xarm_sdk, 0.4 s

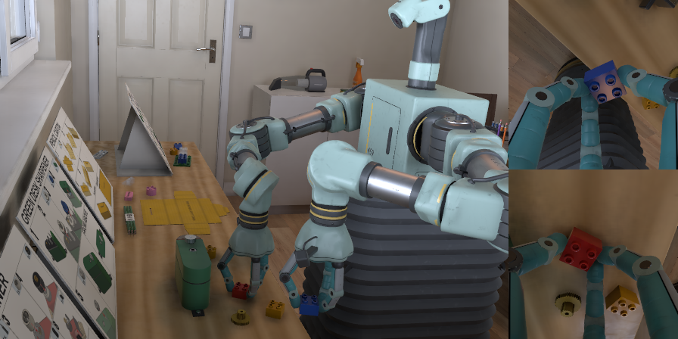R 422 145 20, 0 0 -100, -91 43 0, 23, tips 0 -37 147, 9 7 147, -8 7 148. L 349 380 125, 0 0 -100, 99 -17 0, 20, tips 0 35 147, 7 -7 146, -5 -8 148. Base. Camera 636 1161 598, -19 -94 -29, -98 18 7
right.set_servo_cartesian([421.7, 145.3, 19.6, 180.0, -0.3, -115.2])
right.set_gripper_position(139)
right.move_thumb(0.0, -37.2, 147.5)
right.move_index(8.6, 7.2, 147.3)
right.move_middle(-7.7, 7.0, 147.8)
left.set_servo_cartesian([349.3, 379.7, 125.4, -180.0, -0.1, 80.1])
left.set_gripper_position(119)
left.move_thumb(0.0, 34.7, 146.5)
left.move_index(6.8, -7.2, 146.3)
left.move_middle(-5.3, -7.7, 147.7)
base.move(0.0, 0.0, 0.0)

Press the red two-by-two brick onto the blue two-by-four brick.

right.set_servo_cartesian([421.8, 144.1, 22.2, 179.9, -0.3, -115.2])
right.set_gripper_position(26)
right.move_thumb(0.0, -20.3, 142.5)
right.move_index(-6.9, -3.5, 136.9)
right.move_middle(7.7, -4.5, 136.6)
left.set_servo_cartesian([349.4, 379.8, 125.3, -180.0, -0.1, 80.1])
left.set_gripper_position(29)
left.move_thumb(0.0, 18.0, 140.8)
left.move_index(-1.6, 3.6, 140.1)
left.move_middle(3.4, 4.3, 141.2)
